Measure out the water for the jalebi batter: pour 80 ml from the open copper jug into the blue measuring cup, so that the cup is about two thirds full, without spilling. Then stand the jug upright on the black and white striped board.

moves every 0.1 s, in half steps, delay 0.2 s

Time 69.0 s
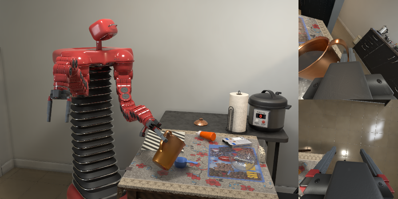C515 R396618582496592460402504518080e397575655 L523653613548530418442441444004e476649714

hold
hold
L500492506499500497500
hold
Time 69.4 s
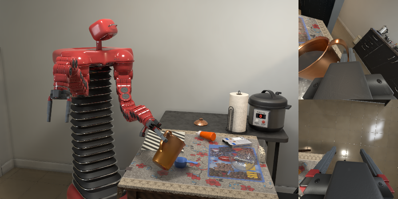C515 R396618582496592460402504518080e397575655 L523653613548530418442441444004e476649714

hold
hold
L499490504
hold
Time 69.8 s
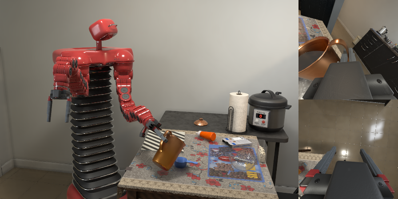C515 R396618582496592460402504518080e397575655 L523653613548529417442440445004e476649715

hold
hold
hold
hold
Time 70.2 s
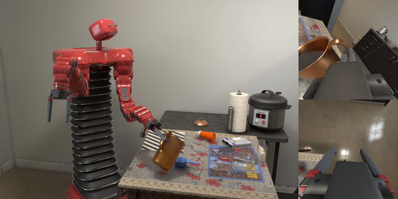C515 R396618582496592460402504518080e397575655 L523653613548529418442440445004e476649715

hold
hold
hold
hold
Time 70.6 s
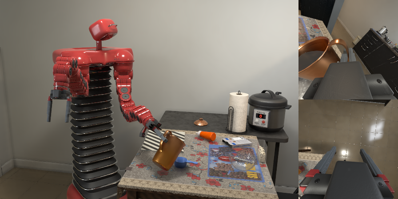C515 R396618582496592460402504518080e397575655 L523653613548529418442440445004e476649715

hold
hold
L501490504500500500500
L501488503499500502500
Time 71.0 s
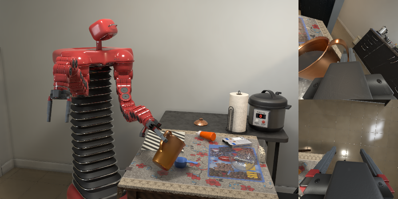C515 R396618582496592460402504518080e397575655 L523653613548529418442440445004e476649715

L503488503494500504500
L504486506491500508500
L506488508490500511500
L507488511487500513500
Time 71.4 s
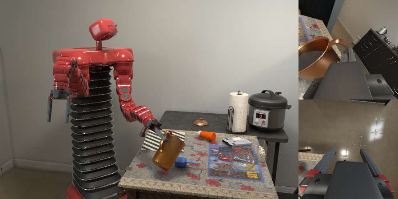C515 R396618582496592460402504518080e397575655 L524652612548529417443439445004e476649715

L509488511487500513500
L508490513488500511500
L507488511491500508500
L505488510492500506500
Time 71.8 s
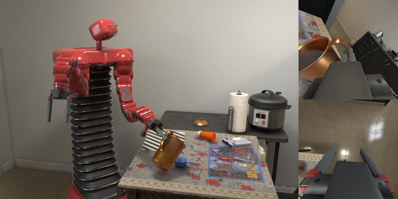C515 R396618582496592460402504518080e397574655 L525652613546527415448431450004e478651716

L504490508
L502492507497500503500
L502490507497500503500
hold
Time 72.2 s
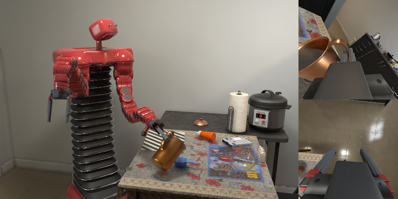C515 R396618582496592460402504518080e397574655 L526652614545525414451427453004e480652718

hold
L501492504498500499500
hold
hold
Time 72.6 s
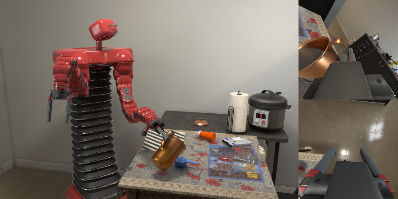C515 R396618582496592460402504518080e397574655 L526651615544524414452425454004e480652718

hold
hold
hold
hold
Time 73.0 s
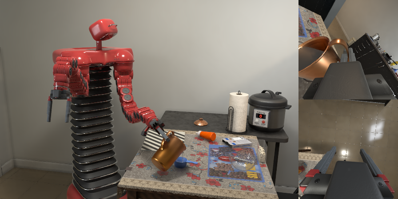C515 R396618582496592460402504518080e397574655 L526652615544524414452425454004e480653718

hold
hold
L501492504498500499500
hold
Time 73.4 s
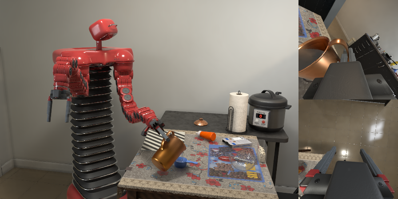C515 R396618582496592460402504518080e397575655 L526652615544525414452425454004e480653718

hold
hold
L498490506497500501500
L500492506
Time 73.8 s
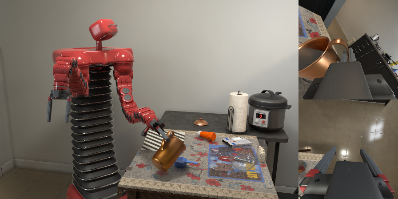C515 R396618582496592460402504518080e397574655 L526652615544524414452425455004e480653719

L502492507497500503500
hold
L497492503503500497500
L491488497508500490500
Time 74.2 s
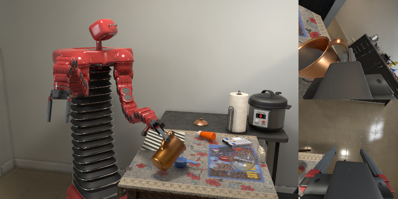C515 R396618582496592460402504518080e397574655 L526652615544523413453424456004e481653719

L485492493516500484500
L483490488519500481500
L483492488520500479500
L481492487520500477500
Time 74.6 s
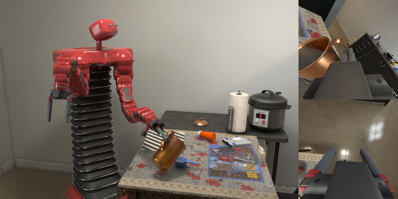C515 R396618582496592460402504518080e397575655 L526652614545526414450428452004e479652718

L484490490520500479500
L487488494520500479500
L490482499518500483500
L492478499513500486500
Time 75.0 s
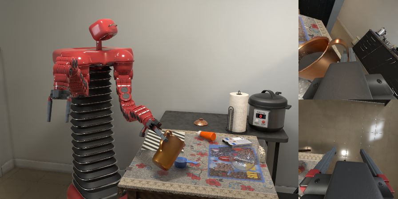C515 R396618582496592460402504518080e397575655 L523652611548529417442440445004e476648714

L496478501508500490500
L497482501
hold
L499490504
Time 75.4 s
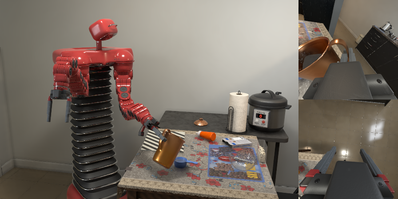C515 R396618582496592460402504518080e397575655 L522650610551532420438449440004e473645711

L499490504503500497500
hold
hold
hold
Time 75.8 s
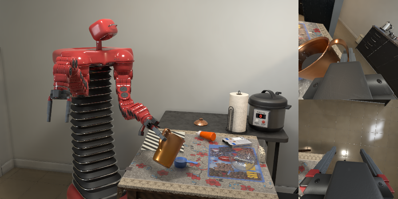C515 R396618582496592460402504518080e397575655 L522650610551532420438450440004e473644711

hold
hold
hold
L500490506
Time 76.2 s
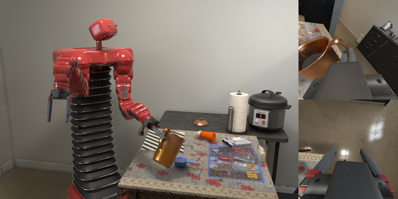C515 R396618582496592460402504518080e397575655 L521650610551533420437450440004e473644711

hold
hold
L501492504
hold
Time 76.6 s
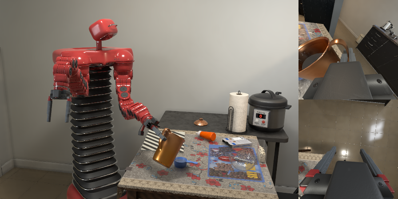C515 R396618582496592460402504518080e397575655 L521650610551533420437451440004e473644711

hold
L501482509504496495500
L502472513506494494500
L504460518510488491500
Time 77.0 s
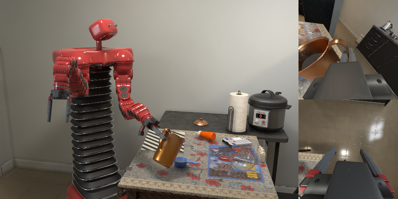C515 R396618582496592460402504518080e397575655 L522650610551533420437450440004e473644711

L506454527515484488500
L516458547518478483500
L526470572523474480500
L539490604526472479500
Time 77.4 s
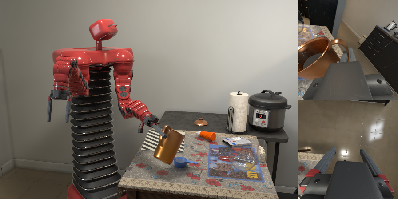C515 R396618582496592460402504518080e397575655 L522647612555534424439454436004e471641709

Re498492499 L546504625529472478500e504528539
Re499492497 L544512637529474478500e512540553
L544514644530474479500e518536554
L537516646532474479500
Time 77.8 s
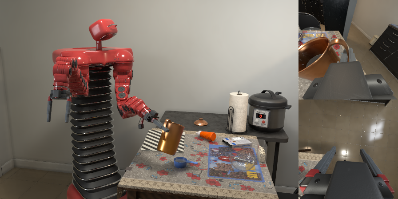C515 R396618582496592460402504518080e397574655 L526643623568537436444468423004e468642712

L533518646534472480500
L530522647536472481500
L524524647541474480500
L518526647542476481500
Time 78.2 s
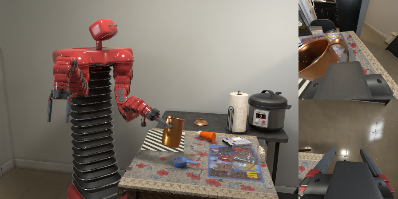C515 R396618582496592460402504518080e397574655 L533647649580538454455488412004e471648722

L512526646546476482500
L506528644545476486500
L503534642542476487500e495542547
L496536642535474491500e466562539
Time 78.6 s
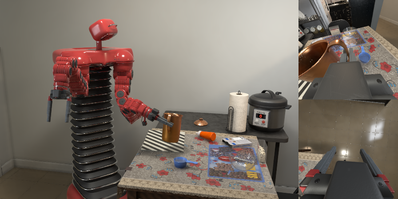C515 R396618582496592460402504518080e397574655 L536651672588537472466510406006e473654731

L492536643525474494500e442574533
L486536641518472498500e434568533
L483532631513474498500e436558533
L484536604511478498500e445548530
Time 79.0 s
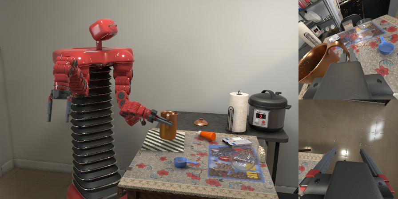C515 R396618582496592460402504518080e397574655 L535657692592536488478526406008e470663739

L490540575509484499500e454540524
L494542544e463530517
L496540524508494501500e472524509
L497530509e478514501
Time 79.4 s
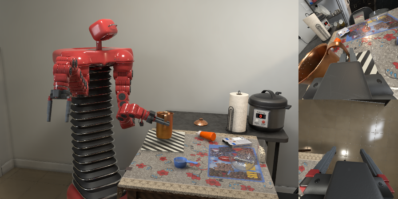C515 R396618582496592460402504518080e397574655 L533663711593536501490529405008e460672746

L496522505e480510495
L497518503e482506496
L499516504e482506496
hold
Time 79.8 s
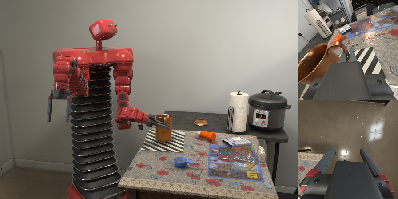C515 R396618582496592460402504518080e397574655 L532670714593536505493530405008e456675748

hold
hold
hold
L499498504503500503527
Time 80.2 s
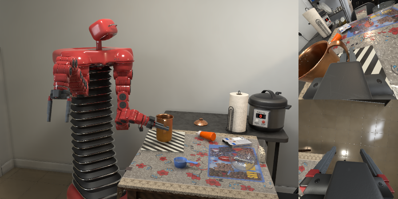C515 R396618582496592460402504518080e397574655 L532672714593535505493530405006e453677748

L499496504e493494489
Le492494487
hold
hold
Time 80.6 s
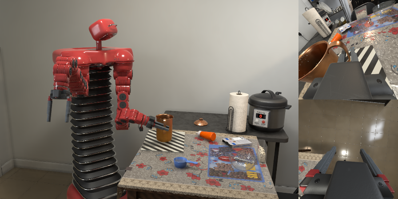C515 R396618582496592460402504518080e397574655 L532672714593536505493531405022e453676748

L499498502
L489492502e485494493
L474488502e463490490
L452478499e436482485
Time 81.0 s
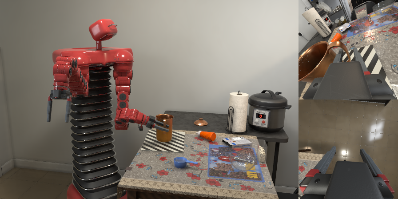C515 R396618582496592460402504518080e397574655 L532672714593537505493532405033e452676747

L431468498e415474482
L419452496e404460478
L416436499e401446475
L427418498e412434468
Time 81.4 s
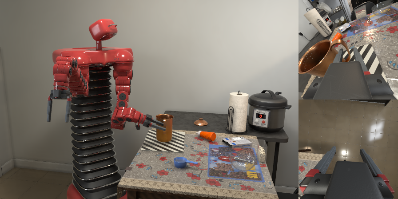C515 R396618582496592460402504518080e397574655 L526669714593537505492532405033e443674745

L437406500e431430462
L448402499e439426462
L455408502e448430466
L464424500e461442472
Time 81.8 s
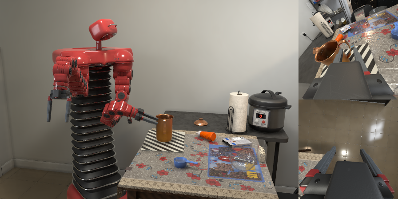C515 R395618582496592460402504518080e397574655 L513657713593537505492532405033e428664741

L474444502
L487464502
hold
hold
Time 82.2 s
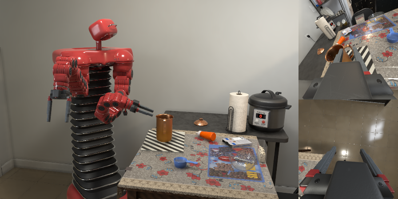C515 R395618582496592460402504518080e397574655 L506644713593537505492532405033e421654737

hold
hold
hold
L499500502
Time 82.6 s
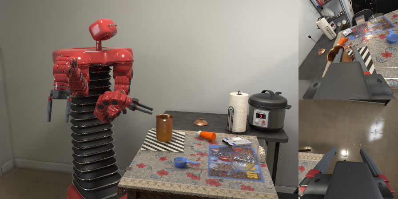C515 R396618582496592460402504518080e397574655 L506642713593537505493532405033e420653736

hold
hold
L501500503
hold
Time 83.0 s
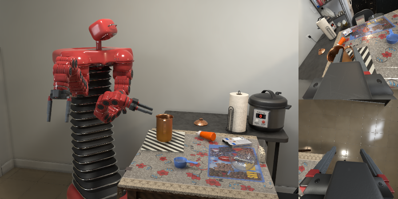C515 R396618582496592460402504518080e397574655 L505643713593537505493532405033e420653736

hold
hold
hold
hold
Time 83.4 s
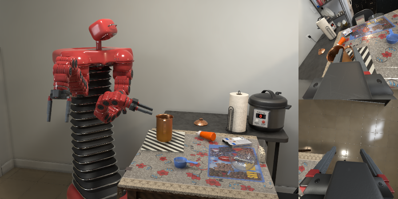C515 R396618582496592460402504518080e397574655 L506643713593537505493532405033e420653736

hold
hold
hold
hold
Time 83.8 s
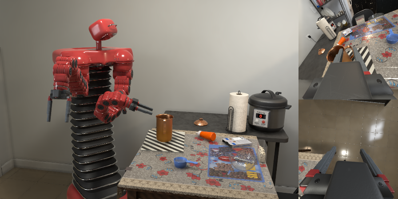C515 R396618582496592460402504518080e397574655 L506643713593537505493532405033e420653736

hold
hold
hold
hold
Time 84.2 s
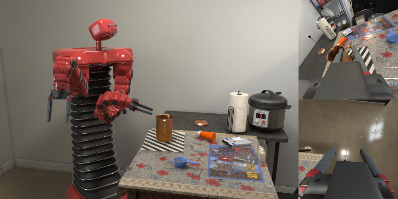C515 R396618582496592460402504518080e397574655 L506643713593537505493532405033e420653736

hold
hold
hold
hold
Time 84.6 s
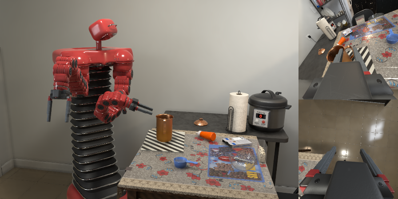C515 R396618582496592460402504518080e397574655 L506643713593537505493532405033e420653736

done
